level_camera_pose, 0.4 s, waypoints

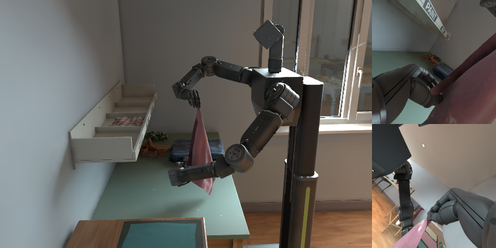R 50 397 1502, 31 64 -70, 25 -77 -59, 0, tips 11 34 105, 16 39 104, 3 40 106, -11 38 102, -23 40 92. L -7 698 1475, 66 31 69, 72 0 -69, 21, tips 13 -23 104, 18 -56 105, 3 -56 105, -11 -56 102, -24 -58 92. Base. Camera 867, -1 31 95, 100 2 0
R512599626531564430525423441000t500500500i500500500m500500500r500500500l500500500 L498675619566531569572500431021t500500500i500500500m500500500r500500500l500500500 B500500500

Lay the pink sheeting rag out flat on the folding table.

R512599625531564430525423441000t503517494i500493497m501494497 L498674619566531569572500431010t500495500i500506500m500507500r500508500l501509500
